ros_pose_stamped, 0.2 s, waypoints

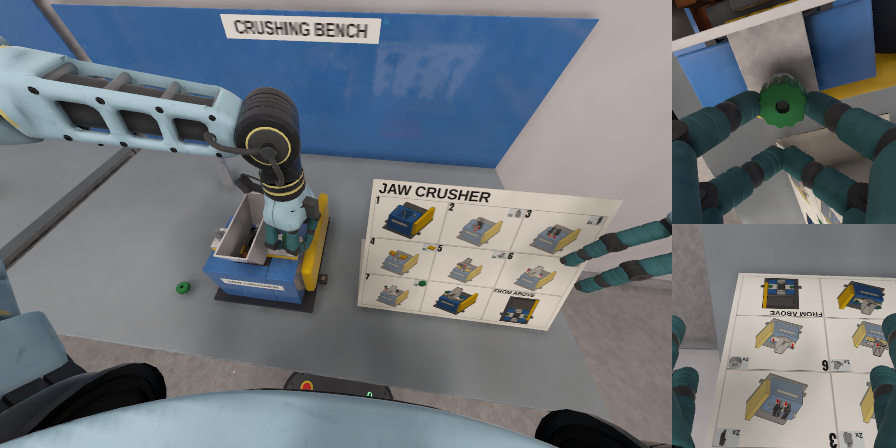R 284 -369 271, 0 0 -100, 0 100 0, 112, tips 19 -66 131, 19 66 131, -19 66 131, -19 -66 131. L 354 98 187, 0 -1 -100, 95 -32 0, 21, tips 19 18 130, 19 -20 130, -19 -6 126, -19 5 126. Camera 126 5 542, 60 5 -79, 9 -100 0
right_pose: {position: {x: 0.2836, y: -0.3691, z: 0.2706}, orientation: {x: 0.000, y: -1.000, z: 0.000, w: 0.001}}
right_gripper: {position: 0.1117}
right_thumb: {thumb_x: 0.0186, thumb_y: -0.0659, thumb_z: 0.1311}
right_index: {index_x: 0.0186, index_y: 0.0657, index_z: 0.1312}
right_middle: {middle_x: -0.0186, middle_y: 0.0657, middle_z: 0.1312}
right_ring: {ring_x: -0.0186, ring_y: -0.0657, ring_z: 0.1312}
left_pose: {position: {x: 0.3536, y: 0.0976, z: 0.1871}, orientation: {x: 0.813, y: 0.583, z: -0.002, w: 0.003}}
left_gripper: {position: 0.0210}
left_thumb: {thumb_x: 0.0189, thumb_y: 0.0176, thumb_z: 0.1295}
left_index: {index_x: 0.0186, index_y: -0.0195, index_z: 0.1302}
left_middle: {middle_x: -0.0186, middle_y: -0.0057, middle_z: 0.1260}
left_ring: {ring_x: -0.0186, ring_y: 0.0045, ring_z: 0.1257}

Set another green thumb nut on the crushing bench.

right_pose: {position: {x: 0.2836, y: -0.3691, z: 0.2707}, orientation: {x: 0.000, y: -1.000, z: 0.000, w: 0.001}}
right_thumb: {thumb_x: 0.0186, thumb_y: -0.0658, thumb_z: 0.1312}
left_pose: {position: {x: 0.3611, y: 0.0968, z: 0.1873}, orientation: {x: 0.679, y: 0.735, z: -0.001, w: 0.003}}
left_gripper: {position: 0.0062}
left_thumb: {thumb_x: 0.0190, thumb_y: -0.0008, thumb_z: 0.1220}
left_index: {index_x: 0.0186, index_y: 0.0125, index_z: 0.1142}
left_middle: {middle_x: -0.0186, middle_y: 0.0104, middle_z: 0.1169}
left_ring: {ring_x: -0.0186, ring_y: -0.0105, ring_z: 0.1167}
